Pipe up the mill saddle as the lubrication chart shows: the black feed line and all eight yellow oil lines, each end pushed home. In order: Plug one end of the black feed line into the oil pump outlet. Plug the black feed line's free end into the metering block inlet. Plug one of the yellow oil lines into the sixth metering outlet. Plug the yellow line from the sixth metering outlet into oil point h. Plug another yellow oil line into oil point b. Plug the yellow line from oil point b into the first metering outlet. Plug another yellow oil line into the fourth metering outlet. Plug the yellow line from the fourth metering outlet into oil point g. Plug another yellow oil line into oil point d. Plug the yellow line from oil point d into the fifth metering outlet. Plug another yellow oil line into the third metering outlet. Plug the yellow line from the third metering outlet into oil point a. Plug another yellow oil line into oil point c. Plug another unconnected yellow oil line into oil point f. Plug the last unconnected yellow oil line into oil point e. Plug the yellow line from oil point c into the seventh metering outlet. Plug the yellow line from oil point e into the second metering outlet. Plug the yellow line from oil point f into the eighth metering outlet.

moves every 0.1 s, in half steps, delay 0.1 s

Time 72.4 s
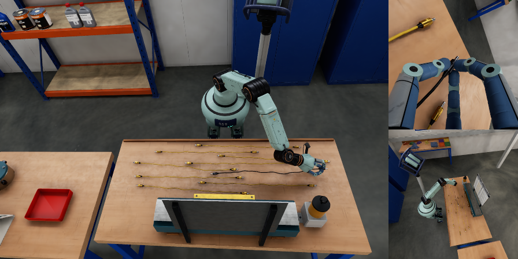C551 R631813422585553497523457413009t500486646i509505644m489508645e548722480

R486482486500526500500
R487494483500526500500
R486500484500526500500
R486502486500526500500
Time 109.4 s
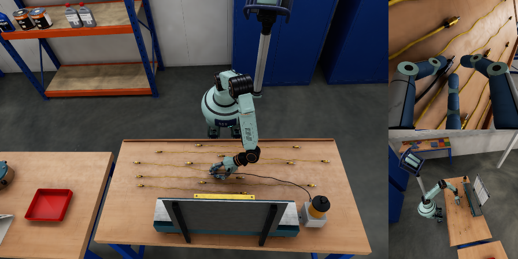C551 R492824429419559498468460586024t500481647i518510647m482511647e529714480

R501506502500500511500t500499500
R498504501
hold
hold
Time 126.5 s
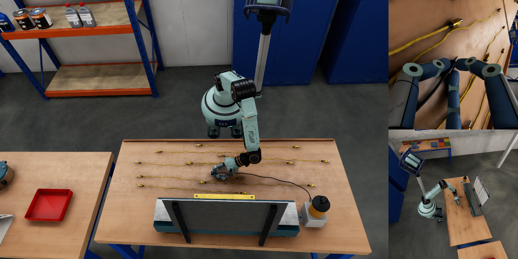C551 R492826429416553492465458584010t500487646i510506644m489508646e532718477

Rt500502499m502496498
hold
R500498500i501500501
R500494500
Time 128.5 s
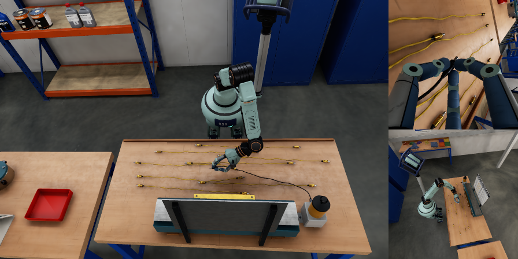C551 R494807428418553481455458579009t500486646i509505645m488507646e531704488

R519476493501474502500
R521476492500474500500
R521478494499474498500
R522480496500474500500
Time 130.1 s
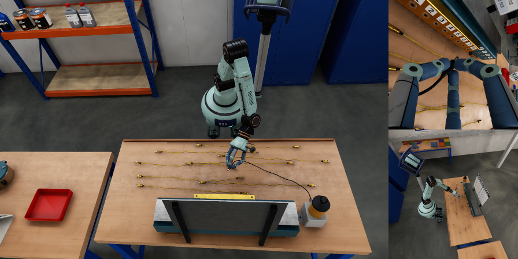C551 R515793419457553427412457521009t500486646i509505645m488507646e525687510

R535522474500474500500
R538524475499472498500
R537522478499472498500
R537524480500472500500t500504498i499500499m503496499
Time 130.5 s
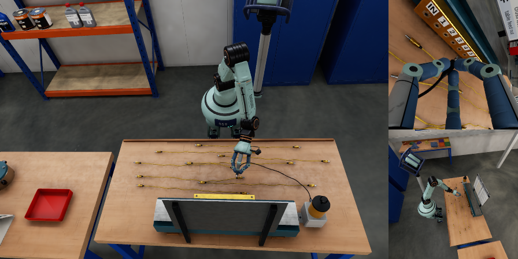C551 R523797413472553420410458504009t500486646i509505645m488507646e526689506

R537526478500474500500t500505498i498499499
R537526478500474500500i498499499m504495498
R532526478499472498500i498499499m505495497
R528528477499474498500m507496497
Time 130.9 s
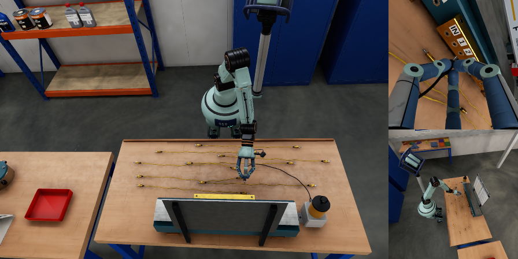C551 R532803408488553416411457485004t500489645i507504644m490505646e527693501

R515528471500486500500t500497502i504502503m498503502
R506528464500494500500t500496502
R503528463i504502502
R502524470
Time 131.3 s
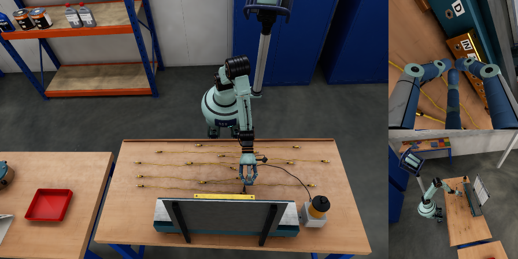C551 R535809401497553415412457477008t500487646i510506646m490506647e527698494

R501518478
R499512485
hold
hold
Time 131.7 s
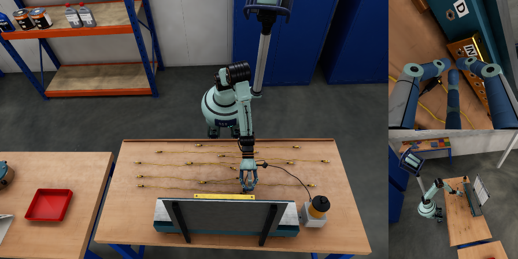C551 R535813397497553415412458477010t500487646i512506646m489506647e527703489

hold
R500500500
R498502501t500495500i504503500m495503500
R495506504500504500500
R493510509500506500500i504502500
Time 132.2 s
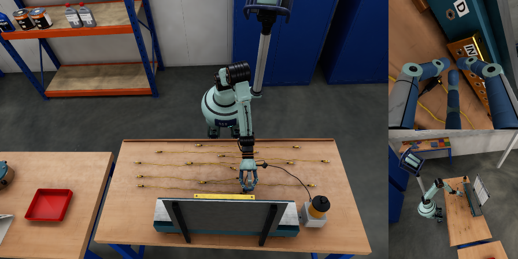C551 R535813397496553415412458477015t500484646i513508646m487508647e527703489

R488516519498508501500
R484520525498512501500
R483526523498512501500
R485528518498510501500
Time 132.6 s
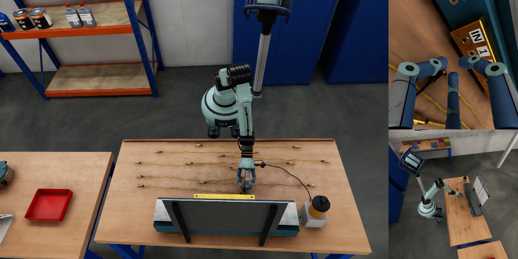C551 R532817401490552415411457484021t500482646i516509646m484509647e528704488

R490528512500508500500
R495526508
R497520503
R500514500
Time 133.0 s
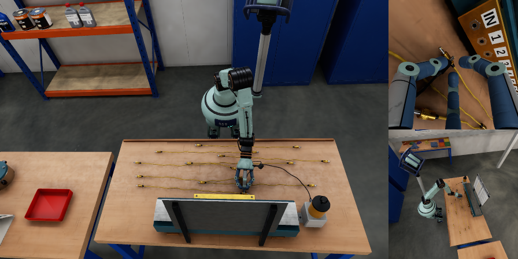C551 R530823404487552416410457488021t500482646i516509646m484509647e529708485

hold
hold
hold
hold
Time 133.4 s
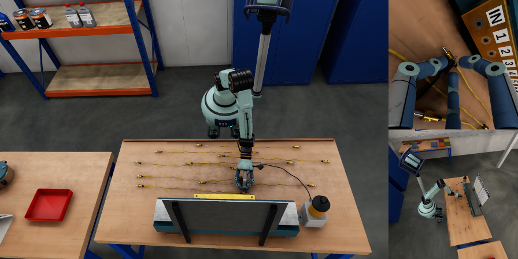C551 R530824404486552416410457488021t500482646i516509646m484509647e530709484

hold
hold
hold
hold
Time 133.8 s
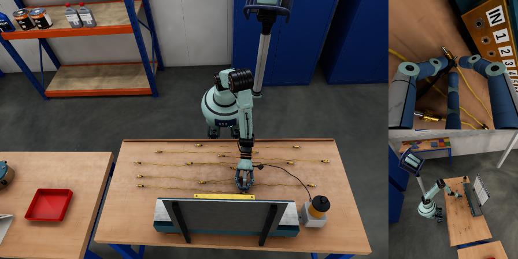C551 R530824404486552416410457488021t500482646i516509646m484509647e530709484

R499508498
R501514497500502500500
R501512497
R500508500
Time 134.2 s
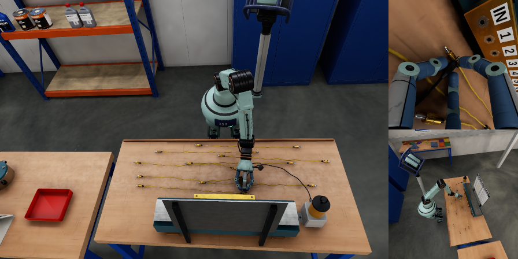C551 R530826403486552416410457489020t500482646i516509646m484509647e530710483

hold
hold
Rt500503501i496498500m503497500
hold
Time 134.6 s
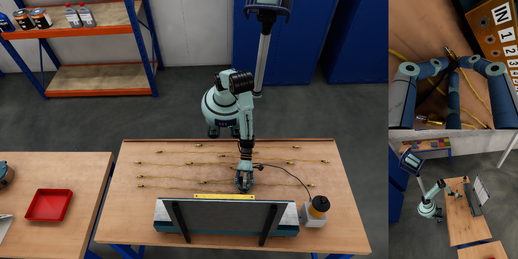C551 R530826403486551415410457489019t500483646i516509646m485510647e530711482

Rt500503501i496498500m503497500
Rt500503499i496498498m505496498
Rt500503498i495498498m505496497
Rt500503498i496498498m505496497
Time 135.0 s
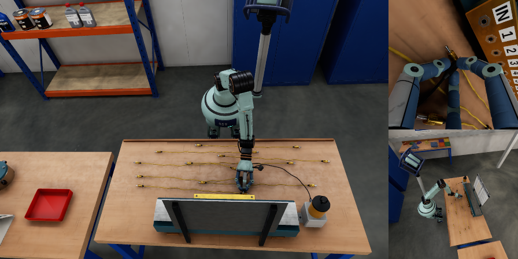C551 R530826404486552416410457489012t500487646i512507646m488508647e530711482

hold
hold
R500496500
R500490500
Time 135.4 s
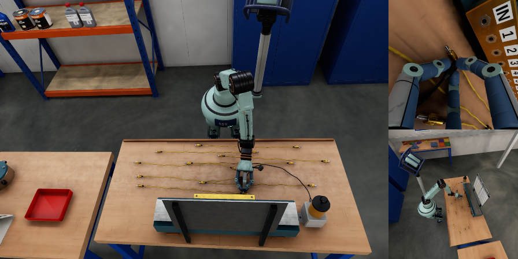C551 R530826404486552416410457489011t500487646i511506646m488508647e530711482

R500482500
R500478500
R500476500
R500478500
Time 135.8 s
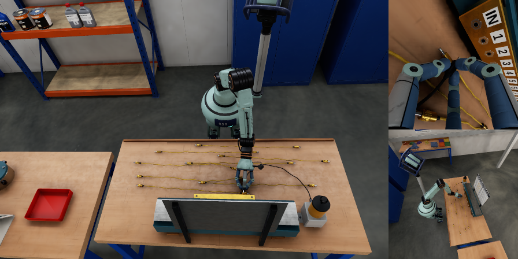C551 R530822404486552416410457489010t500487646i511506645m488508647e530709484

hold
R500496500
hold
hold
R500492500
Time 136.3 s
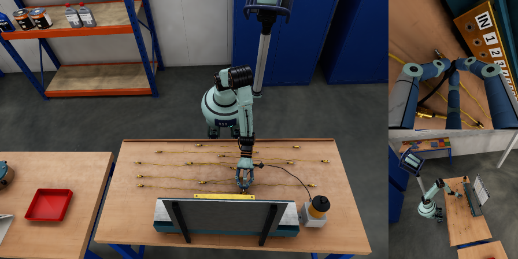C551 R530820404486552416410457489010t500487646i511506645m488508647e529706486

R499484498t500504498i496498498m506495497
R499484498
R500490500
R500494500
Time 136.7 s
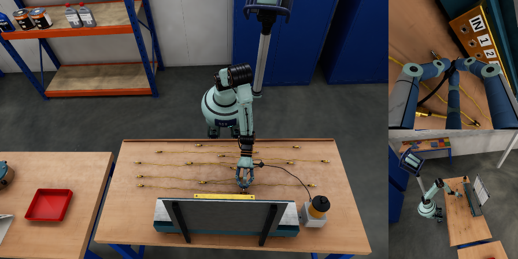C551 R530817403486552416410457489010t500487646i510505645m489508647e529705488

hold
R500500500
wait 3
R505498496500498500500
R510496492500496500500
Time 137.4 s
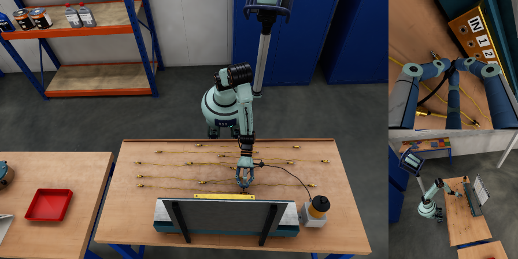C551 R530817403486552416410457489010t500487646i510505645m489508647e529704488

R515492488502492499500
R516490486504488499500
R517490483504486499500
R514492480502488499500
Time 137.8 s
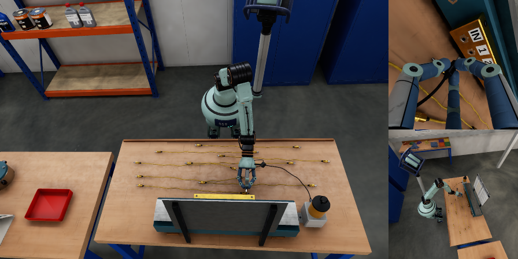C551 R533816401491553416411458483009t500487646i510505645m489508647e528703489

R510496481502492499500
R505500483
R502500487
R500500489
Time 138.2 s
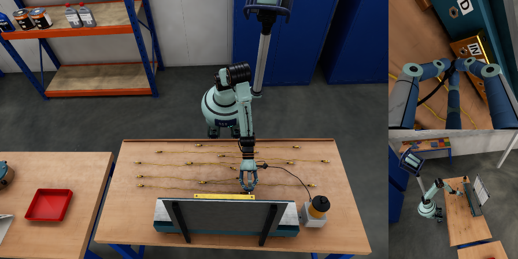C551 R535815397496554416412458477009t500487646i510505645m489508647e527703488

hold
hold
hold
hold
hold
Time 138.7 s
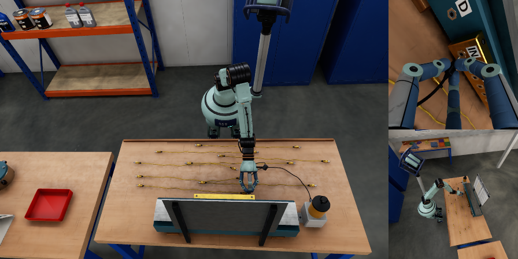C551 R535815396496554416412458477009t500487646i510505645m489508647e527704488

Rt500505498i498499499
R501500502
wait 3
R500500494
R500500489
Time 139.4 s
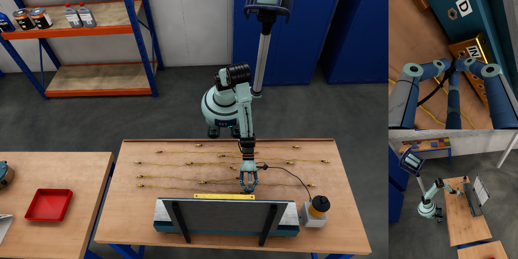C551 R535815396496554416412458477009t500487646i510505645m489508647e527704488

R500500489m506494496
R499500492
R499500492
R500500494
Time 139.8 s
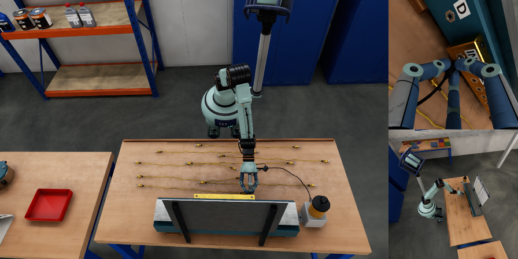C551 R535815394496554416412458477009t500487646i510505645m489508646e527705487

R499500496
hold
hold
R501500497
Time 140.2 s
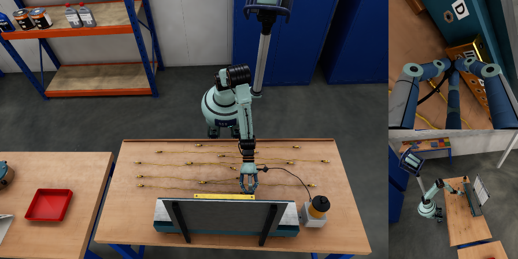C551 R535815393496554416412458477009t500487646i510505645m489507646e527705487

R500500494
R499500492
R499500492
Rt500506497i497498499m508494496
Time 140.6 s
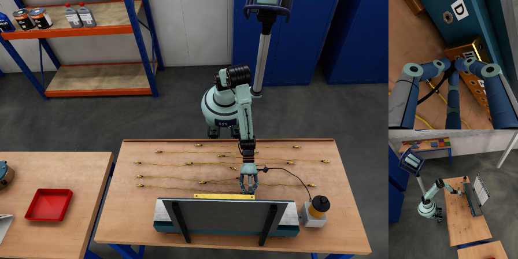C551 R535815392496554416412458477009t500487646i510505645m488507646e527705487

Rt500507497
Ri496498499m509494496
Rm509494495
Rt500508496i495497497m511493494
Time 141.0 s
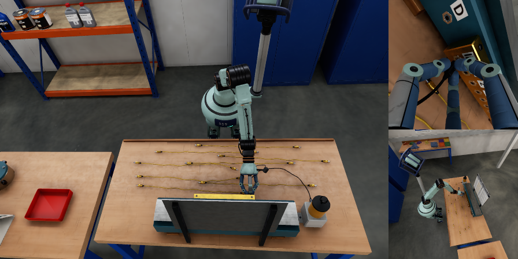C551 R535815392496554416412458477009t500487646i509505645m488507646e527705487

R499500498m510493494
R498500501t500506497i497498498m508495496
R499500503t500502500i499499500m502498499
Rt500499500i501501500m499500500
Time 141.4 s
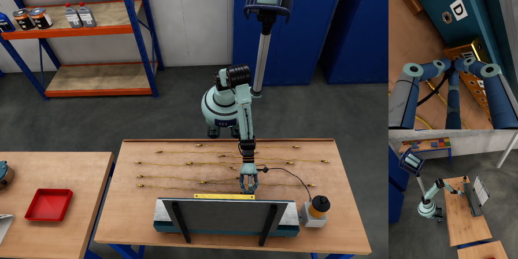C551 R535814392496554416412458477009t500487646i510505645m489507646e527705487

R500500500t500497500i503502500m497501500
Rt500496500i503502500m497501500
Rt500497500
Rt500499500m498501500
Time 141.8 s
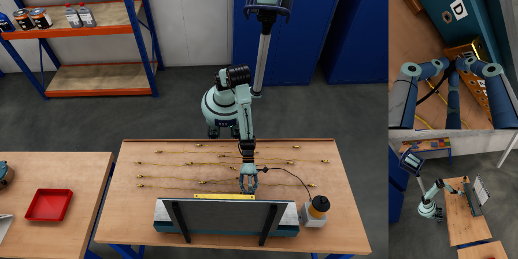C551 R535814392496554416412458477015t500484646i512506645m486508647e527705487

Rt500499500i502502501
R501500502498500501500i503502501
R501502508494500502500
R502504516492502501500
R501504521489502500500
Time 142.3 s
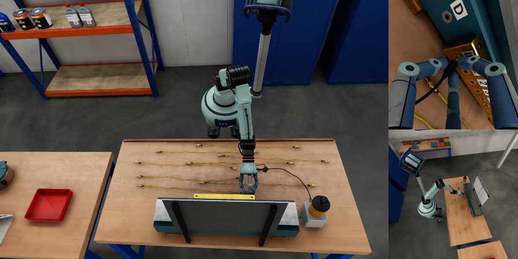C551 R535815393496553415412457478020t500482647i515508646m484509647e527705487

R501502521489502500500
hold
R501502504498500501500
R500500500
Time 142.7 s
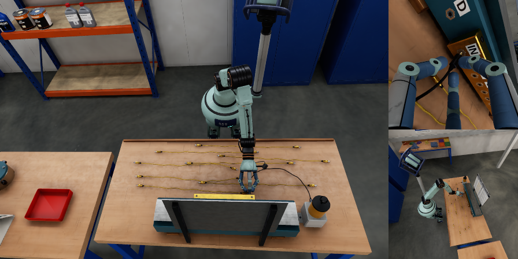C551 R535815397495547412412456482020t500482647i515509646m484509647e528706486

hold
hold
hold
R500504500
R498506501t500505500i497498501m504497500
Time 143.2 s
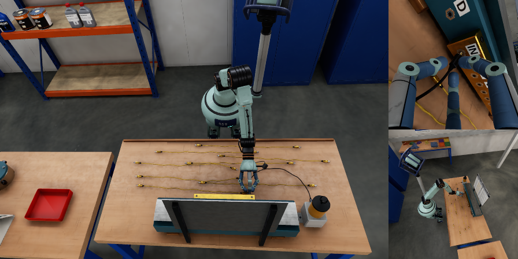C551 R535815397495547412412456482020t500482647i516509646m484509647e528706486

hold
Rt500505500i496498500m505497500
Rt500501500i498499499m501499499
Rt500504498i494497497m505497497
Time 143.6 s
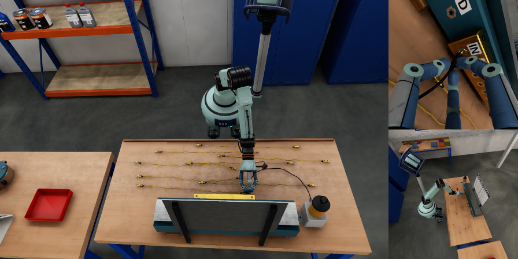C551 R535816397495547412412456482011t500487647i513507647m488507647e528707486

Rt500507497i491495495m508495495
Rm508496496
Rt500503499i495497498m504498499
Rt500501500i498498499m501499500
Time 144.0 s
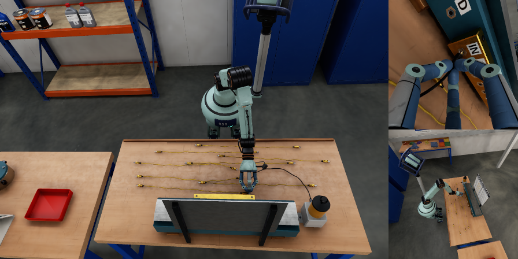C551 R535816397495547412412456482003t500490645i509506645m492505644e528707486

hold
Ri497498499m502499499
Rt500502499
Ri496498499m503499499
Ri496498498
R502496499t500503499
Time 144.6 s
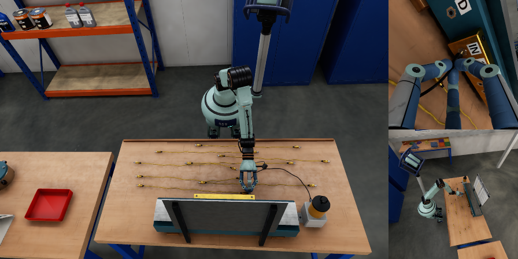C551 R535816397495547412412456482004t500489646i509505646m492504645e528707486

R501494497i496497498
R500494494i496497498m504498498
R498496490t500503498
R500498489t500504498i496497498m505498498
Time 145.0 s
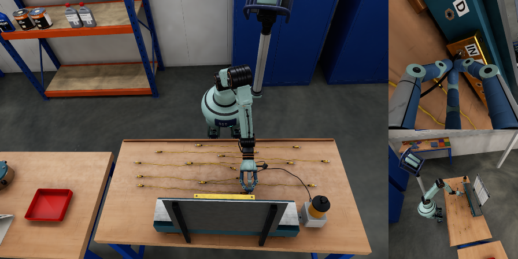C551 R535815396495547412412456482002t500490646i508504645m492504645e528706486

R500502487
R500502487i496498498
R499500485
R498500484
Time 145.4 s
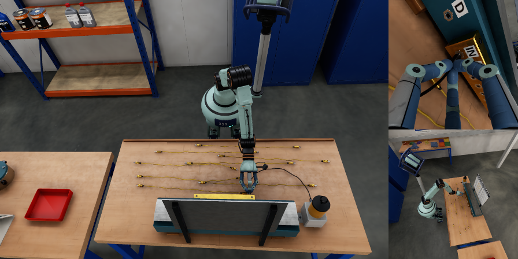C551 R535814395495547412412456482002t500490646i507504645m492503645e528706486

R499500481
hold
hold
hold
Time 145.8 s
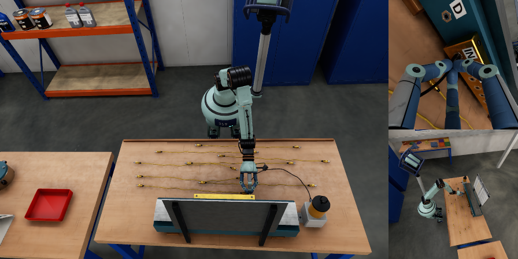C551 R535814394495547412412456482002t500490646i507504644m492503645e528707486

hold
R501502496
R501502502
R501502504
R500500506
R498500507t500503499i497498499m504499498
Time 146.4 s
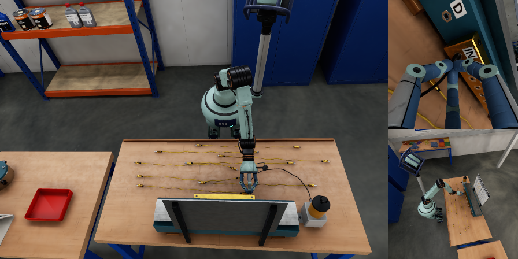C551 R535814394495547412412456482001t500491646i507504645m492503645e528706486

R500500506m505498498
R500500506t500504498i496498498
hold
Rt500504498
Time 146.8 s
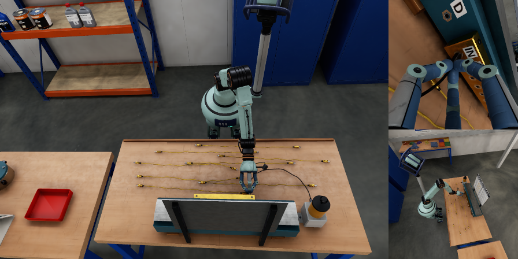C551 R535814395495547412412456482001t500491646i507504645m493504646e528706486

Rt500503499i497498499m503498498
Rt500502499i498499499m503499498
Rt500499500i501500500m500500499
Rt500495500i505503501m495503500
Rt500492500i509505501m492504500
Rt500492500m492504501
Rt500495500i505503501m495503501
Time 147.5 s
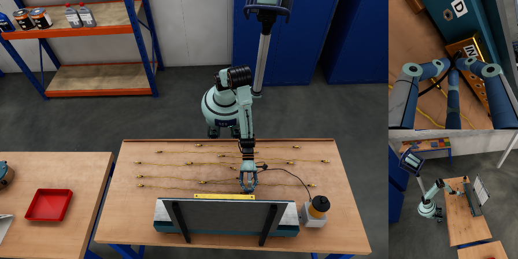C551 R535814396495547412412456482014t500484646i513507646m487507646e528706486

hold
hold
hold
R500488506
R500476513
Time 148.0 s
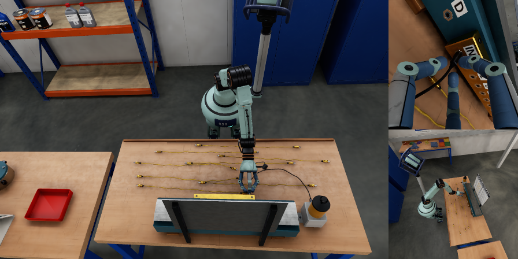C551 R535814396495547412412456482021t500481646i516509647m484509646e528706486

R498468518500494500500
R494468519501486502500
R487474517501478502500
R485484516502474499500
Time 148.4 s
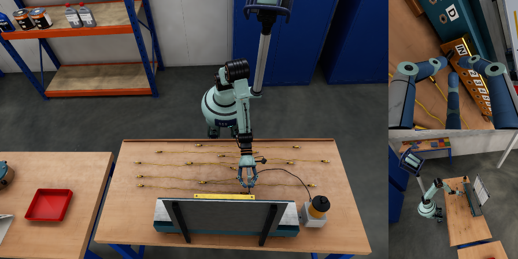C551 R534807399501547412414455476021t500481646i516509647m484509646e526700491

R484488514502472499500
R483488513501472502500
R483488511501472502500
R483490511502472499500
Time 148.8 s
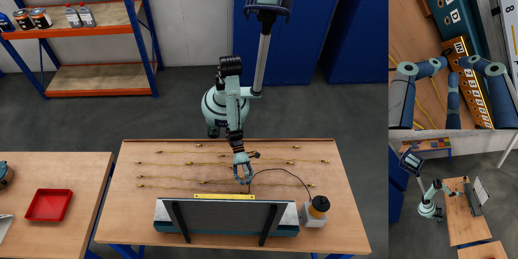C551 R531804403518548414421455458021t500481646i516509647m484509646e518697495

R486496509502472499500
R489500506503470501500
R492504501503470501500
R493508498500472500500
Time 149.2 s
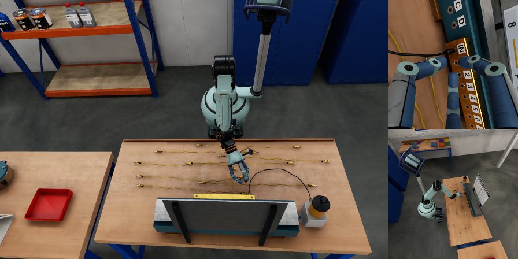C551 R529804404536549421432455442021t500481646i516509647m484509646e512696496

R495508498500470500500
R496508499503470501500
R496508499503472501500
R495508498500472500500
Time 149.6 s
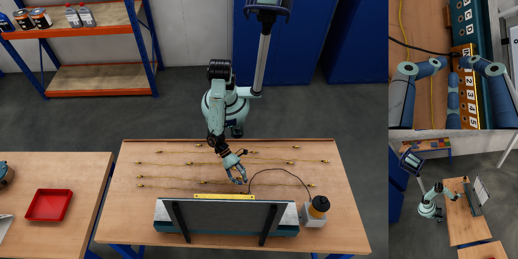C551 R528806405552550431447456428021t500481646i516509647m484509646e506699493

R493508498500470500500
R494508500503472501500
R494508500503472501500
R496506499500472500500
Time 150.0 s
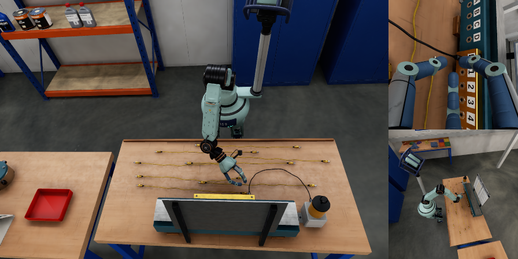C551 R527807405565551444463456418021t500481646i516509647m484509646e501704489

R495510498500472500500
R494512496503472501500
R499522492503472501500
R503532486501472502500
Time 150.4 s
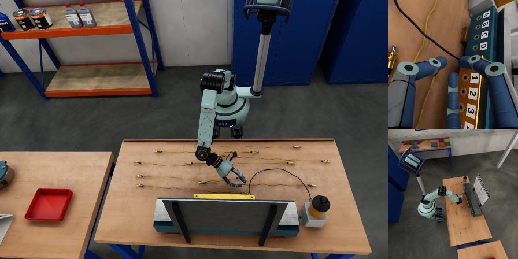C551 R526810405575552459482457412021t500481646i516509647m484509646e498710484

R508540480500472500500
R508542476500474500500
R506540475500482500500
R502534476500490500500
